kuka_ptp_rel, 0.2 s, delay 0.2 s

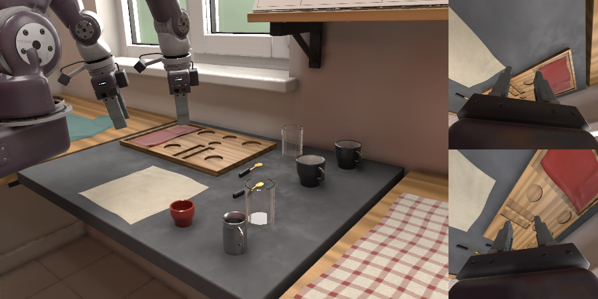R joints 5 27 18 106 6 23 45, 457 -217 911, 12 3 -99, 82 56 12, 46. L joints -44 15 39 92 -11 21 -2, 371 -93 914, 20 -10 -97, 82 56 11, 47. Torso joints 699. Base. Camera -333 -745 1161, 83 44 -34, 45 -89 -4

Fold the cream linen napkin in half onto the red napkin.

R: PTP_REL {A1 2.29, A2 -3.43, A3 1.74, A4 5.15, A5 -1.82, A6 -2.42, A7 6.99}
R: GRIP(50.9)
L: PTP_REL {A1 -0.64, A2 -0.18, A3 -0.06, A4 0.69, A5 6.35, A6 0.43, A7 -12.61}
